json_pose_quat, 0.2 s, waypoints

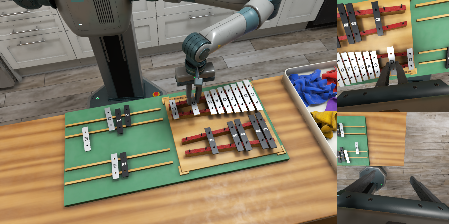R 479 -363 1141, 0 0 -100, 0 -100 0, 128. L 466 365 897, 1 0 -100, 13 -99 0, 21. Base. Camera 1095 259 1727, -57 1 -82, 6 100 -3
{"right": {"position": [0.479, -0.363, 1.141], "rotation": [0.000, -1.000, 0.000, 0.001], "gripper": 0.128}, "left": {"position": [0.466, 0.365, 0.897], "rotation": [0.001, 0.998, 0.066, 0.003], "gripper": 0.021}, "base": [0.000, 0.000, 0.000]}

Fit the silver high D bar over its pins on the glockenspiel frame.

{"right": {"position": [0.480, -0.364, 1.140]}, "left": {"position": [0.451, 0.378, 0.888], "rotation": [-0.001, 0.998, 0.069, 0.000], "gripper": 0.000}}
